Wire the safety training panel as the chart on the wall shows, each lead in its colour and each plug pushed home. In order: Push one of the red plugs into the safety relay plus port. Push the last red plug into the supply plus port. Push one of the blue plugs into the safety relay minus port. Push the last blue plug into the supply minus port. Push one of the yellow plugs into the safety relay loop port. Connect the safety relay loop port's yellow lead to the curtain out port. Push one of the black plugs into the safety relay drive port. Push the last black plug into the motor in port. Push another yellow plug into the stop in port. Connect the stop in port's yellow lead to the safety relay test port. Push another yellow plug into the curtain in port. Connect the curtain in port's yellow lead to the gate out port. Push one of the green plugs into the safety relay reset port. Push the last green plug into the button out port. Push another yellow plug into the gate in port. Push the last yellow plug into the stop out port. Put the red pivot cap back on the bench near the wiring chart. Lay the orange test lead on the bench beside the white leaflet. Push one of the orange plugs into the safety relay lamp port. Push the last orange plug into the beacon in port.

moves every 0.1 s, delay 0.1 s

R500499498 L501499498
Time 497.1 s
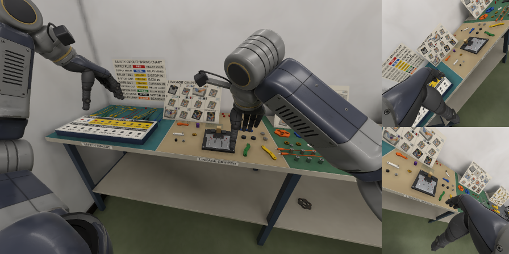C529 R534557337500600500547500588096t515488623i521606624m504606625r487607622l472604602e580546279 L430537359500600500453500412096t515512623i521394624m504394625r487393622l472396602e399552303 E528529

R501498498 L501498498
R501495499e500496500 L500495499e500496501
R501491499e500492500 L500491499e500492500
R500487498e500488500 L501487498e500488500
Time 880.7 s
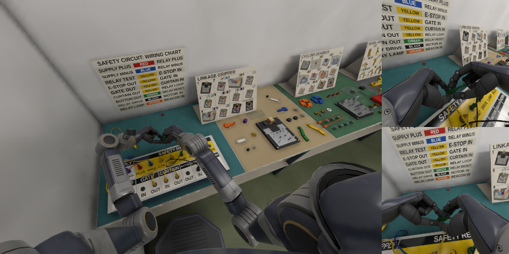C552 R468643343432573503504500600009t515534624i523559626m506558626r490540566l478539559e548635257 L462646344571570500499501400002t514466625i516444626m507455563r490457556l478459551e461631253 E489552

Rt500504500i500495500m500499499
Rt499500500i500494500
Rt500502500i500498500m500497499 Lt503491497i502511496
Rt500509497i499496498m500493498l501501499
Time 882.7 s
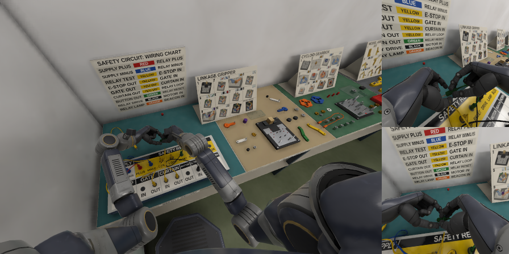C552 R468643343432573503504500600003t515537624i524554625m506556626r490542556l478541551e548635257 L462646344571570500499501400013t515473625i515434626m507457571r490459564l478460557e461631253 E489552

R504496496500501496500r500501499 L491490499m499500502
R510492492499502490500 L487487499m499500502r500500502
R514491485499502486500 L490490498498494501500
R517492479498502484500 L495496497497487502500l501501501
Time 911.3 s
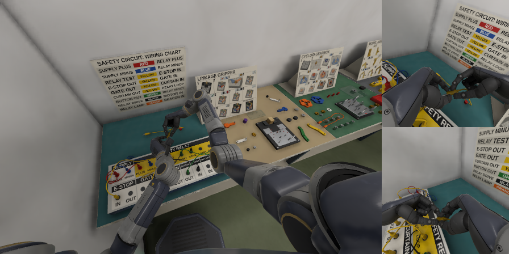C552 R473643351475574437407500536005t515537625i524556625m507557626r490540565l479539559e530612302 L470645345530553579594501465002t516467625i516444626m507456567r490459560l479460554e444635227 E489552

Rr500500497l501501498
Rl501501498
Rr500500497l500500498
Rl500500498 Lt502494498m500500501r500500501l500500501
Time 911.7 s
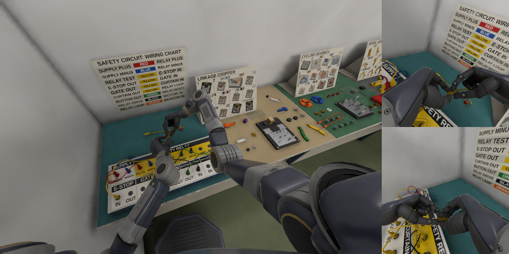C552 R473643351475574437407500537003t515537625i524554625m506557626r490540561l479540555e530612302 L470645345530553579594501465002t516467625i516445625m507456567r490459560l479460554e444635227 E489552

Ri498495498r500501497l500500498
hold
Rm500492496r500501498l500501498
Lt500496499i500503499
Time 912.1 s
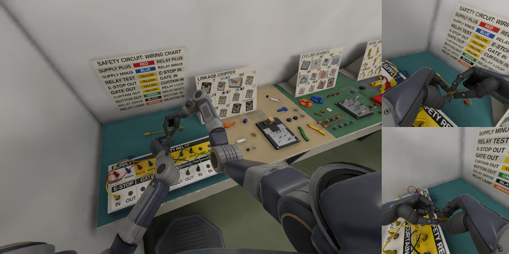C552 R473643351475574437407500537003t515537625i524554625m506557626r490541558l478540552e530612302 L470645345530553579594501465001t516466624i516445625m507456568r490459561l478460555e444635227 E489552

Lt500499500i500501500
Rr500501499l500501499 Lt500501500i500499500
Lt500502500i500498500
Lt500503500i500496500
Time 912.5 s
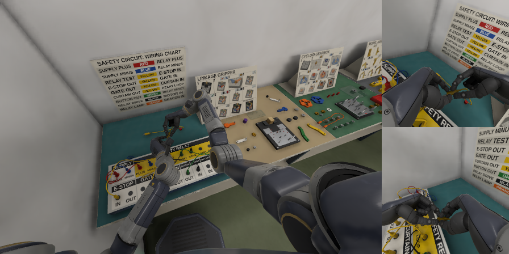C552 R473643351475574437407500537003t515537625i524554625m506557626r490542556l478542551e530612302 L470645345530553579594501465002t516468625i516444626m507456568r490459561l478460555e444635227 E489552

Lt500504500i499495500
Lt500506500i499492500m500500502r500500502l500500502
Lt499502500i499493500m500501503
Lm500501504r500500502
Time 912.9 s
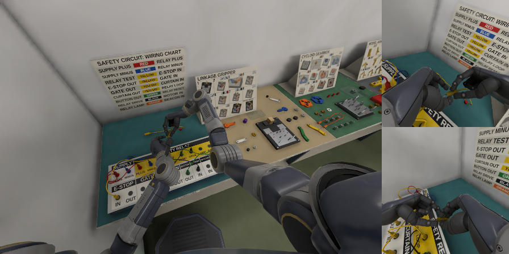C552 R473643351475574437407500536003t515537625i524554625m506557626r490542556l478542551e530612302 L470645345530553579594501465011t516473625i515438625m507456570r490459562l478460556e444635227 E489552

Lm500500502r500500502l500500502
L500499498m499500502r500500502
L499498496m499499502r500500502
L498495492l501500501
L496491487r500501501
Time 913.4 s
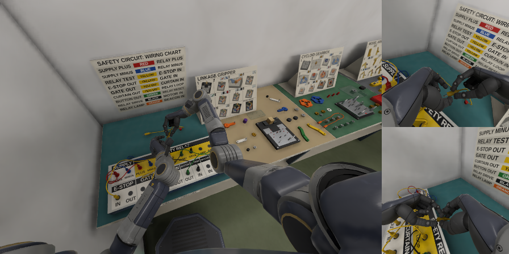C552 R473643351475574437407500536003t515537625i524554625m506557626r490542556l478542551e530612302 L469644344529553579594501465012t515472625i515434626m506457574r490459565l478460558e442635227 E489552

L495489484499500500500r500501501
L493485489496504503500l500501501
R500498499 L491480495492509507500
R498493499505498500500 L485471496491511508500
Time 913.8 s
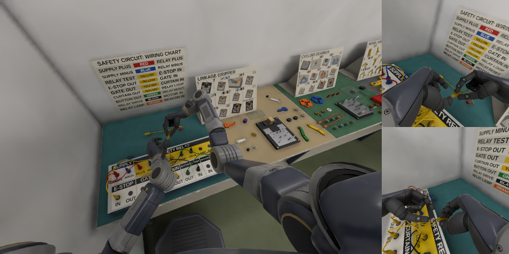C552 R473643351475574437407500536003t515537625i524554625m506557626r490542556l478542551e531612303 L467640339530556577593501462012t515472625i515434626m506456574r490460566l479460559e439634225 E489552

R494486497510496499500 L478465493491511508500
R489483489513494498500 L471466489491511509500
R484483479515493497500 L466470487491511509500
R480486469516493497500t501514495r500501500 L461477486491511508500
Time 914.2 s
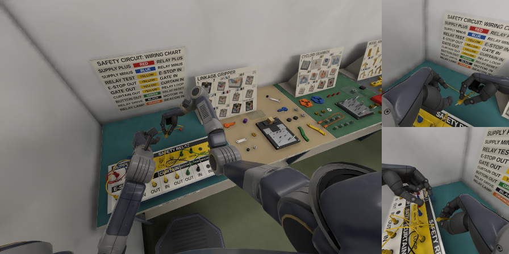C552 R470637349481583448405497530003t515537625i524554625m506557626r490542556l478542551e528615298 L456625335534572560583506445012t515472625i515434626m506456574r490460566l478461560e445635226 E489552

R477488462516493498500t501516494i499494498m500491496 L458485485491511508500
R477492456515493498500t501518493i498493497 L457495485491511508500e524499519
R478496452515493498500m500490495 L458505485491510508500
R480500450514493498500 L461515485491511509500
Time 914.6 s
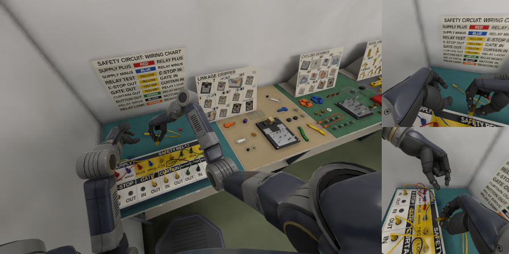C552 R461633335488593466402495520003t516538624i524554625m506557626r490543556l478542551e527621290 L439620329534582546574507433012t515472625i515434626m506456574r490460566l478461560e452635232 E489552

R481503450514493498500m499489495 L463523487490511509500
R483506451514494498500 L470529489490511508500
R485509451514493498500 L478532492491511508500
R487512453515493498500t500516494m500490495 L486528495491511509500
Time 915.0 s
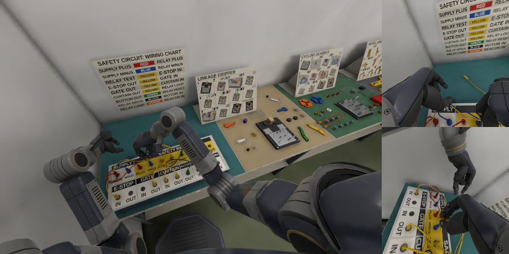C552 R452636311495599490400495507003t516538624i524555625m506557626r490543556l478542551e531629275 L421632323530592526559504419012t515472625i515434626m506456574r490460566l478461560e455634237 E489552

R489515458516493498500t500514495i499494498m500491496 L493520497491510509500
R492517465516493498500t500512496i499495498m500492496 L498510499494506506500
R495520473515493498500 L500503500
R497524481510495499500
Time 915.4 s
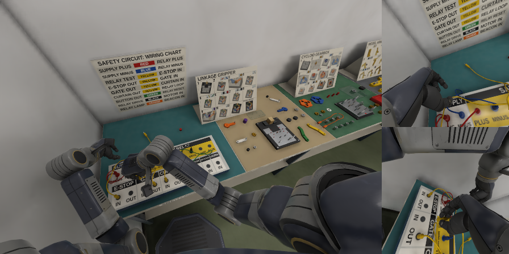C552 R447642297498599511400498497003t516538624i524555625m506557626r490543556l478542551e534632269 L418640322523597513549500413012t515472625i515434626m506456574r490460566l478461560e456634240 E489552

R499527489504498500500
R500524494
R501518498
R501509500
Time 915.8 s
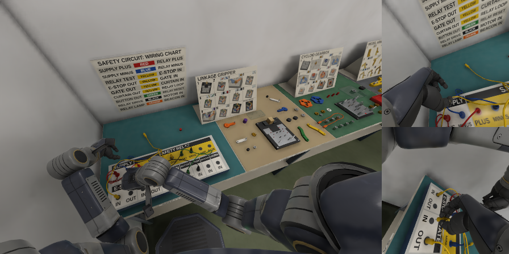C552 R446654291498598520400500492003t515537624i524555625m507557626r490543556l478542551e540634263 L418640322522597513549500413012t515472625i515434626m506456574r490460566l478461560e456634240 E489552

hold
hold
hold
R501499499501500500500
hold
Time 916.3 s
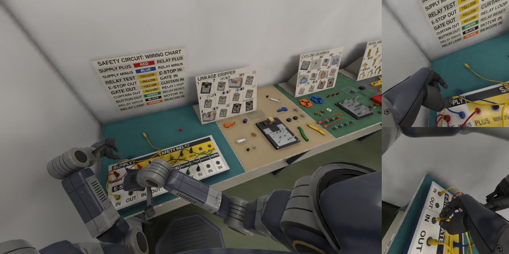C552 R446655292498598520400500492003t515537624i524555625m507557626r490543556l478542551e540634263 L418640322522597513549500413012t515472625i515434626m506456574r490460566l478461560e456634240 E489552

hold
hold
R502503496505500500500
R503505494509500501500
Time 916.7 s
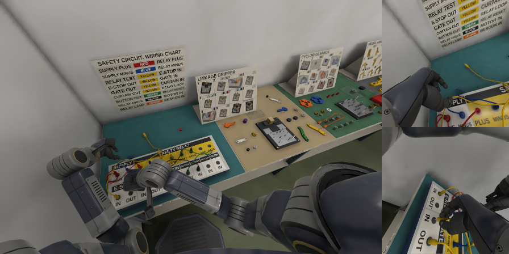C552 R446655292498598522400500492003t515537624i524555625m507557626r490543556l478542551e540634263 L418640322522597513549500413012t515472625i515434626m506456574r490460566l478461560e456634240 E489552

R502505497506500501500
R500504500
R498503502 L501500499
R498502503
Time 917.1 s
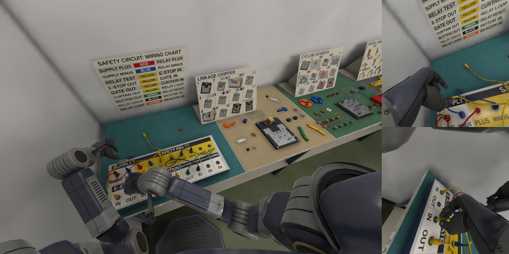C552 R446657291497596529400500492003t515537624i524554625m507557626r490543556l478542551e543634261 L418640322522597513549500413012t515472625i515434626m506456574r490460566l478461560e455634240 E489552

R500503501t500513496m499491496
R501504499t501515495m499489495
Rt502517494i499494498
R502505498m499488494
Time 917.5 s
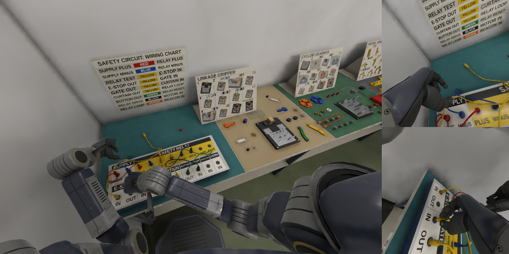C552 R446658292497596529400499492003t514538624i524554625m506557626r490543556l478542551e542634261 L418640322522597513549500413012t515472625i515434626m506456574r490460566l478461560e455634240 E489552

hold
Rt502517494
hold
hold
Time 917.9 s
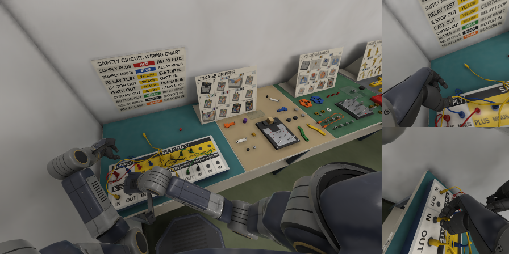C552 R446658292497596529400499492002t514538624i524553625m505557626r490543556l478542551e543634261 L418640322522597513549500413012t515472625i515434626m506456574r490460566l478461560e455634240 E489552

R501498499
R501492499
R500492499
Rt500510496i498497499m501490496 L501499499
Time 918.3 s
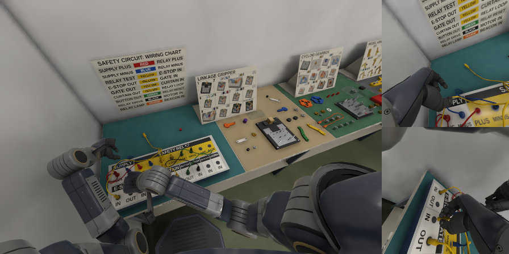C552 R446656291498596529400500492001t516539624i525554625m505557626r490543556l478542551e542634261 L418640322522597513549500413012t515472625i515434626m506456574r490460566l478461560e456634240 E489552

R501499499
hold
hold
hold
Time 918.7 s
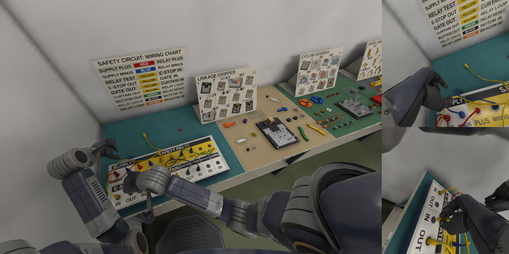C552 R446656292497596529400500492003t516538624i524554625m506557626r490543556l478542551e542634261 L418640322522597513549500413012t515472625i515434626m506456574r490460566l478461560e455634240 E489552

hold
R501500500
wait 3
R504501496503500503500
R506503493506500505500
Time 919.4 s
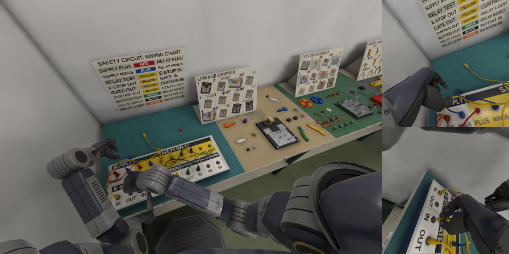C552 R447656291496595530400498492003t516538624i524554625m506557626r490543556l478542551e544634260 L418640322522597513549500413012t515472625i515434626m506456574r490460566l478461560e456634240 E489552

R503503496504500504500
R499503500
R498503503
R499503503
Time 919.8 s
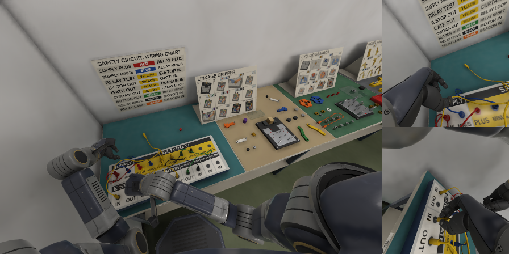C552 R447658291492594533400495492003t516538624i524554625m506557626r490543556l478542551e546635258 L418640322522597513549500413012t515472625i515434626m506456574r490460566l478461560e455634240 E489552

R500502501
R501502499
R501502498
R502503498t499513496m500489494
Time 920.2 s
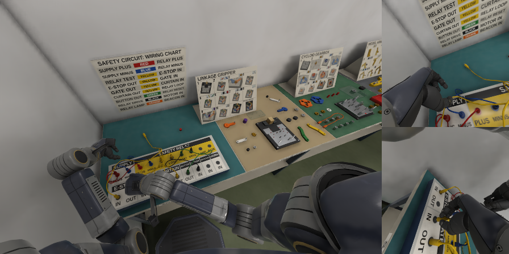C552 R446658291492594533400495492003t516538624i524554625m506557627r490543556l478542551e546635258 L418640322522597513549500413012t515472625i515434626m506456574r490460566l478461560e455634240 E489552

Rt499515495i499495498m500488494
Rt500516494i499494498
Rt500517494i499495498m499488494
hold
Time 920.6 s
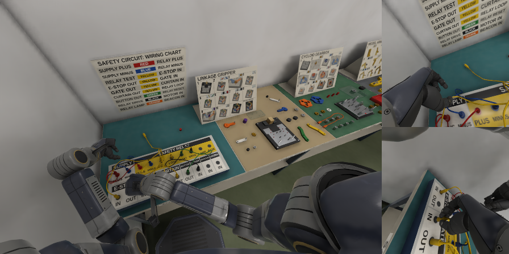C552 R447659291492594534400495492002t515538624i524553625m507557626r490543556l478542551e546635258 L418640322522597513549500413012t515472625i515434626m506456574r490460566l478461560e455634240 E489552

Rt500516494i499497499
R501503499
R501505499t500514495m499489494
R502507499
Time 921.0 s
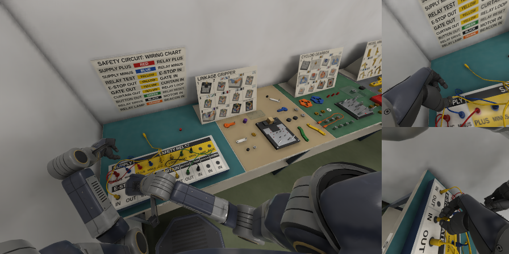C552 R447659291492594534400495492002t516538624i524553625m506557626r490543556l478542551e547635258 L418640322522597513549500413012t515472625i515434626m506456574r490460566l478461560e455634240 E489552

R502508499t499513496i499497499m500489495
R502507499m500490495
Rt500509497i499498500m500493497
R501503499500500499500t500503499i500499500m500497499
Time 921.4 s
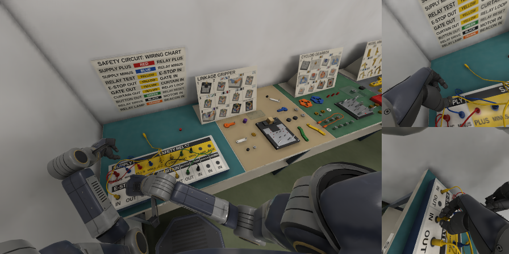C552 R447660291492594534400494492002t515538624i524553625m505557626r490543556l478542551e547635257 L418640322522597513549500413012t515472625i515434626m506456574r490460566l478461560e455634240 E489552

R500498500499500498500t501499500i500501500m500501500
R499493502494500497500t500498500i500502500m500502500
R499489503490500496500t500497500i500504500m500503500
R500491502492500497500t500497499i500504499m500503499
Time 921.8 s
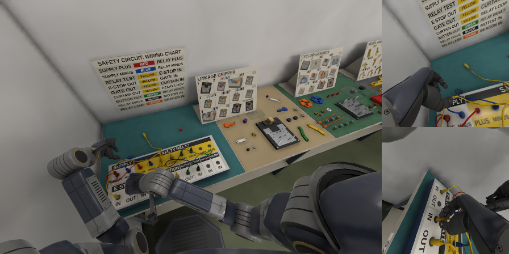C552 R446658292495596528400497492007t515536625i525555625m505559626r490543556l478542551e545635259 L418640322522597513549500413012t515472625i515434626m506456574r490460566l478461560e456634240 E489552

Rt500498500
Ri500503500r500500501l500500501
Rt500504501i499498501m501495500r500497510l501497509
Rt500505500
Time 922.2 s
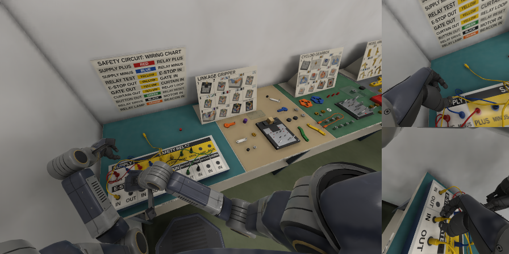C552 R447657292497597523400499492012t515533624i525559625m505562626r490543557l478542552e542634262 L418640322522597513549500413012t515472625i515434626m506456574r490460566l478461560e455634240 E489552

Rt500506500i499496501m501494500
Rt500506500i500494500m500494500
Rt500505500i500497500m500494500
R501501499t500503499i500497499m500498499
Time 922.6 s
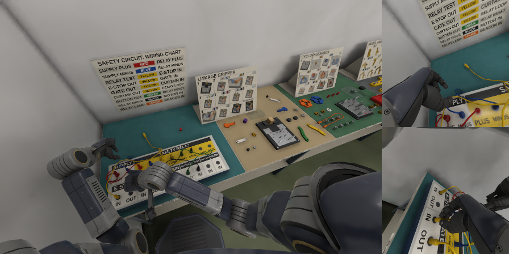C552 R446657292497597523400499492001t515539625i524555626m506555626r490540566l479539560e542634262 L418640322522597513549500413012t515472625i515434626m506456574r490460566l478461560e455634240 E489552

R502503499t500508496i499497498m500497497r500501498l500500498
R502507499t501513494i498494497m499495495r500500497l501500497
R502510498t501513495m499493496r500500497
R503513498t501513496i498493498m500492497r500500497l501501497
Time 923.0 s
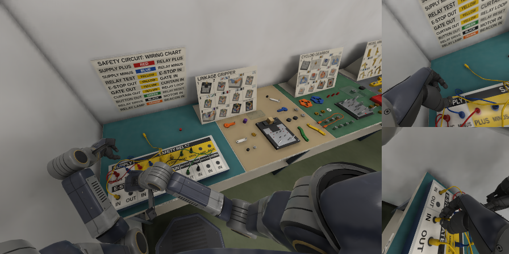C552 R446658292496597524400498492000t515540624i524554625m506556625r490540564l479539558e542634261 L418640322522597513549500413012t515472625i515434626m506456574r490460566l478461560e455634240 E489552

R503516498t502508498i499495499m500494498r500500497
R503517498t502507498r500500497l500500498
R504517498m500495498r500501498l500501498
R504516499
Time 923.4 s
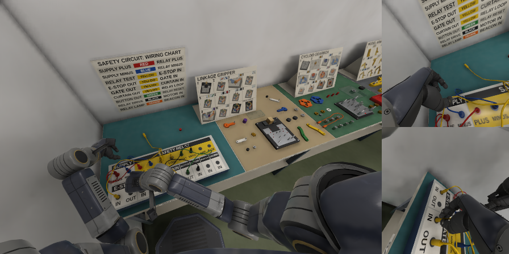C552 R446659292495597524400497492000t513540624i524553626m506556626r490540560l479540555e543634261 L418640322522597513549500413012t515472625i515434626m506456574r490460566l478461560e455634241 E489552

R504515499
hold
hold
R502506500t502506499i499497499m500496499l500500501 L501499501501507502500
R501499500t501502500i500499500m500498500l500500501 L501499503501515505500
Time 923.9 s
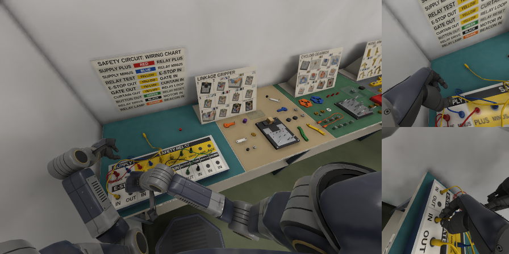C552 R446659292495597524400497492000t514540624i524553626m506556626r491541560l479541554e543634261 L418640322522597513548501412012t515472625i515434626m506456574r490460566l478461560e455634241 E489552

R500498501t500499500i500501500m500500499l500500499 L501499505501518506500
R500498501t499497499i500502499m500502499l500500499 L503498507502517506500
R501494500t499496500i500503500m500504500 L504498509502517506500
R501488499t499495500i500504500m500505500 L504498512501517506500
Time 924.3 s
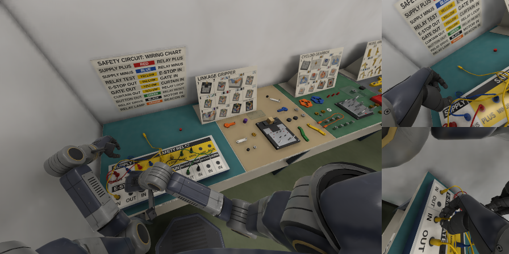C552 R447658292497597523400499492003t514538624i524555626m506557625r490541560l479541553e542634261 L419640325516598510523506403012t515472625i515434626m506456574r490460566l478461560e456633245 E489552

R501478499t501490500i499511500m500509500r500500502l500500502 L505498515501517506500
R501471500500501500500m500507500r500500503 L506497518502518506500e503492525
R501475501498507502500t501494500i500507500r499500504 L506497520502518506500
R501484503496514503500l500500502 L506498522502517506500
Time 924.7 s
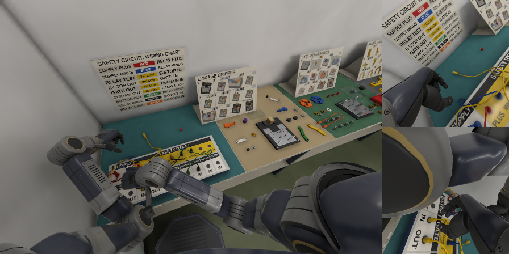C552 R447648292497597523400498495022t514529624i523566626m506566625r490541562l478541555e540634263 L420639332509599508494509401012t515472625i515434626m506456574r490460566l478461560e457631255 E489552

R503489506495517504500t501499501r500500502 L506498524501517506500
R505490511496517504500r500500502l500500502 L507497525501517506500
R507490516496517504500 L507498526502517506500
R508490520496518504500r500499501l500500501 L507500527502517506500
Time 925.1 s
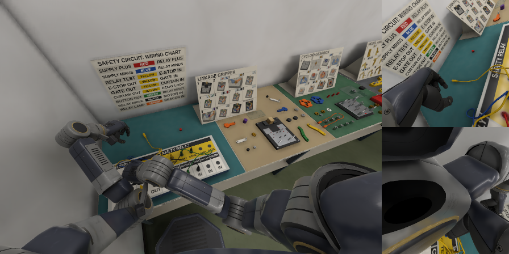C552 R448643296496598517402493520024t515527625i524567626m506567626r490541565l478541557e539633263 L422638343502600508467508406012t515472625i515434626m506456574r490460566l478461560e456626266 E489552

R510491524495518504500r500499501 L507500527502517506500
R511490528495517504500l500499501 L507501527502517506500
R513490532496517504500 L507504526502517506500
R514491534496517504500 L507506524502517506500
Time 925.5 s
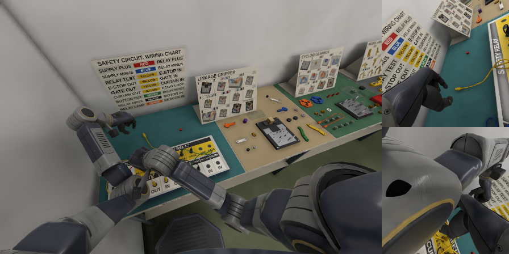C552 R453639309493599510414489550024t515527625i524567626m506567626r490540566l478540558e538633265 L425640358495599511440506420012t515472625i515434626m506456574r490460566l478461560e452619278 E489552

R514490536496517504500l501500501 L506508522502517506500
R514490537496517504500 L505511520502516506500
R515491538496517504500l501499501 L505517519502515505500
R515491538496517504500 L506523517502513504500e494490511
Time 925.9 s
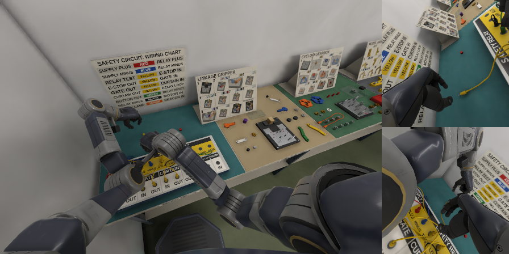C552 R458635324489599506428488569024t515527625i524567626m506567626r490540566l479540559e536632267 L427644366490598515423502436012t515472625i515434626m506456574r490460566l478461560e448616282 E489552

R515491537496517504500 L504533514501508502500e496493507
R514492535496517504500 L503541510
R513493531496517504500 L502539506
R512494528496518504500 L501533501
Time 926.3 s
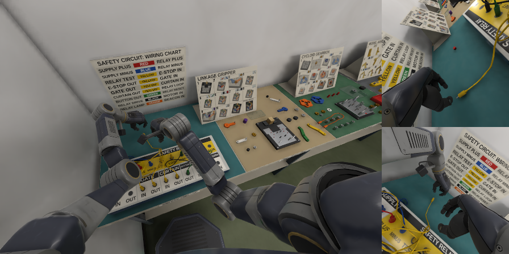C552 R465631342483599502453490588024t515527625i524567626m506567626r490540566l479539560e531629274 L428662373489598516417500444012t515472625i515434626m506456574r490460566l478461560e445613285 E489552

R510495524496518504500 L501524499
R509495520495517504500 L501516499
R507496516496517504500e489494505 L501508499
R506498512496517504500
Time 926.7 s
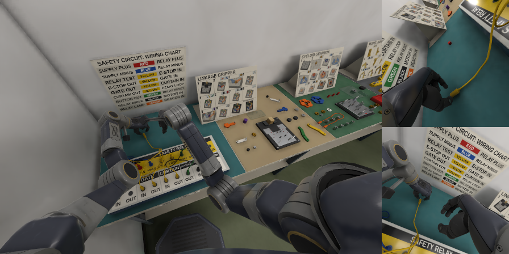C552 R468629351478598500476494597024t515527625i524567626m506567626r490540566l479539560e529627278 L429670373489598516417500444012t515472625i515434626m506456574r490460566l478461560e444613285 E489552

R504500507496517504500
R503500504496516504500
R502500501498510502500
hold
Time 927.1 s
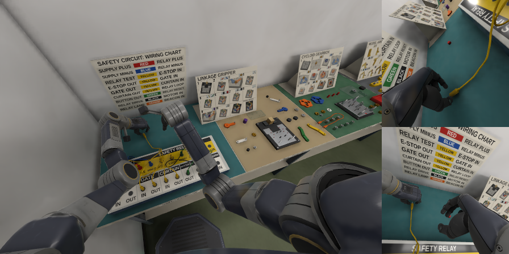C552 R469629354472596500501500600024t515527625i524567626m506567626r490540566l479539560e525626278 L429670373489598517417500444012t515472625i515434626m506456574r490460566l478461560e444613284 E489552

hold
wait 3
R500499498
hold
hold
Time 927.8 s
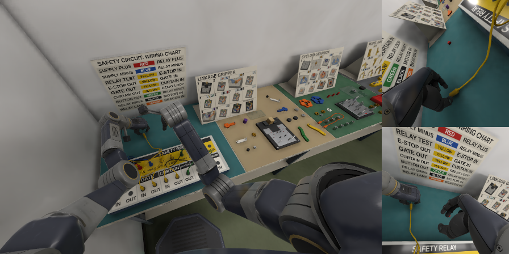C552 R469629354472596501501500600024t515527625i524567626m506567626r490540566l479539560e525626278 L429670373489598517417500444012t515472625i515434626m506456574r490460566l478461560e444613284 E489552

R501500499
hold
R494499497 L500502498
R482498492 L499509497
R475499489 L498512496
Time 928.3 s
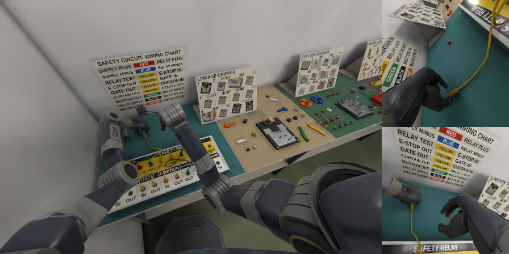C552 R467629353472596500501500600024t515527625i524567626m506567626r490540566l479539560e524626278 L428671373489598517417500444012t515472625i515434626m506456574r490460566l478461560e444613284 E489552

R475500490 L499510497
R482500493 L500507498t500495500i500506500
R493499496
L501505499500500501500t500495500i501507500
